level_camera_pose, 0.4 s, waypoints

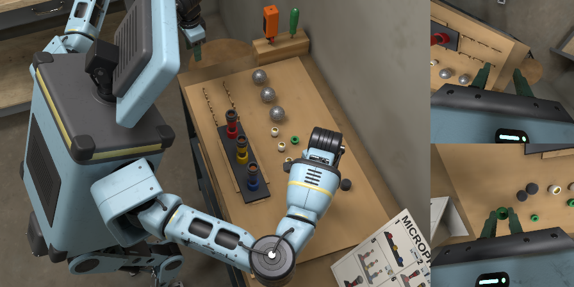R 202 1165 630, 1 100 -1, -40 2 92, 25. L -137 1082 1082, 0 100 0, -47 0 88, 50. Base. Camera 1291, -5 83 56, 100 6 0
R551791408501600499460502592025 L466771521500600500453500588050 B500500500

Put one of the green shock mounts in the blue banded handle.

R521780421500600499460501592000
